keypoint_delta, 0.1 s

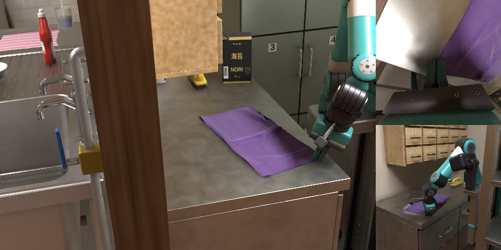R 324 670 1102, -30 94 16, -87 -34 37, 1. Camera 690, -2 46 89, 100 5 0

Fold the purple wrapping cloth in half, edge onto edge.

R497496502498498499506501496
